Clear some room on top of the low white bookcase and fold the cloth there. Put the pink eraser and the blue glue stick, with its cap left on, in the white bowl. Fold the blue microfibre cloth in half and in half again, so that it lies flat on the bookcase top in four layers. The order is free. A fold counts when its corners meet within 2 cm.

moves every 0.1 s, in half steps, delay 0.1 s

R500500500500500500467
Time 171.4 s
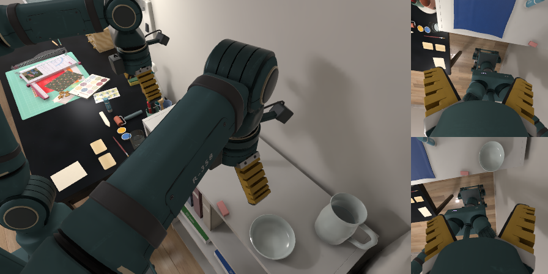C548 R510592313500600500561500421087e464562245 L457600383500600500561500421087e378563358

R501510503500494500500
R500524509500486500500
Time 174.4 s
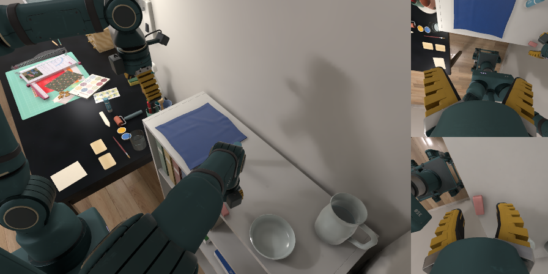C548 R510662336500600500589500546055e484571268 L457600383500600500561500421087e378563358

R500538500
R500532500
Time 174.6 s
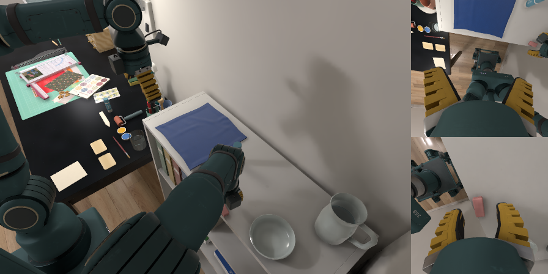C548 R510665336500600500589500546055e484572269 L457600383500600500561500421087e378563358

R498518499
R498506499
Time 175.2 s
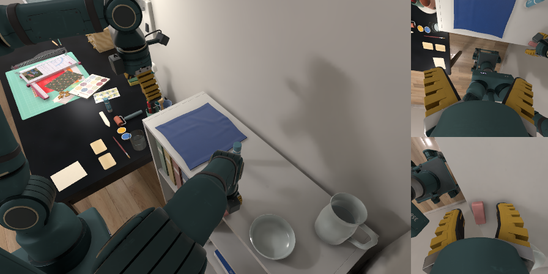C548 R510669336500600500589500545055e486573271 L457600383500600500561500421087e378563358

R500500500500498500460
R500500500500500500479
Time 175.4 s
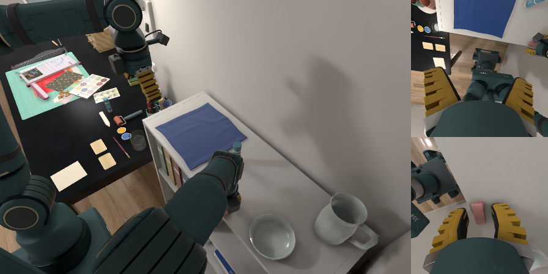C548 R510669336500600500589500545042e486573271 L457600383500600500561500421087e378563358

hold
hold
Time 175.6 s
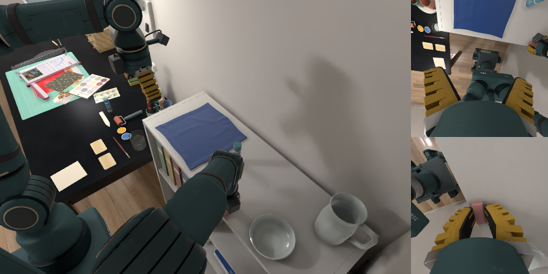C548 R510669336500600500589500545017e486573271 L457600383500600500561500421087e378563358

hold
R504480497
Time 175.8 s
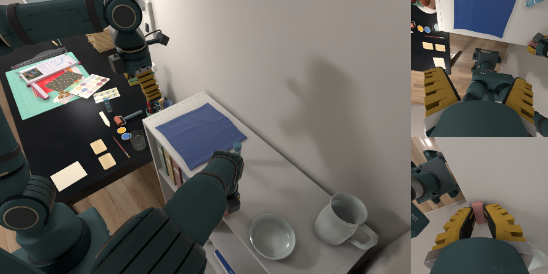C548 R510669336500600500589500545017e486573271 L457600383500600500561500421087e378563358

R510456494
R525434484500500500490
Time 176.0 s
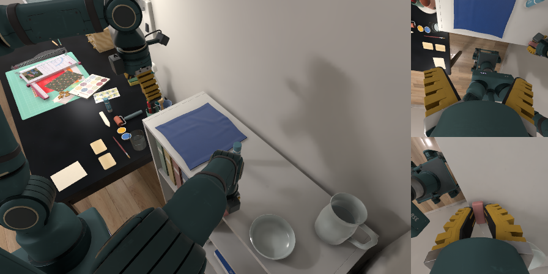C548 R510668336500600500589500545017e485572270 L457600383500600500561500421087e378563358

R539430476500504500500
R544448470500516500500
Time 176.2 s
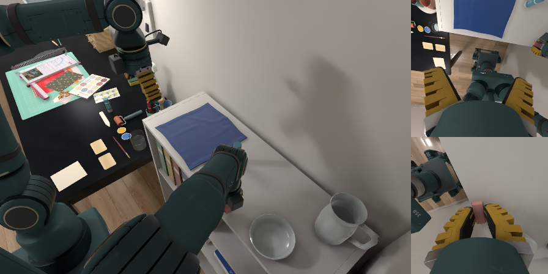C548 R512661335500600500589500545017e484571267 L457600383500600500561500421087e378563358

R547472469500528500500
R555492464500536500497
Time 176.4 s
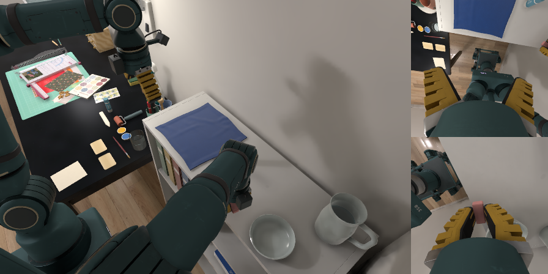C548 R517655332500600500591500541015e482570264 L457600383500600500561500421087e378563358

R565500458500538500500
R569502454500536500500
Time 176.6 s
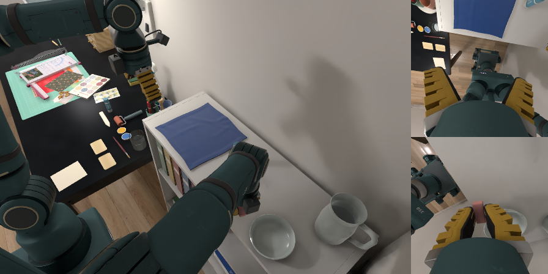C548 R522654328500600500596500529014e483570262 L457600383500600500561500421087e378563358

R569502454500536500500
R567502455500536500500
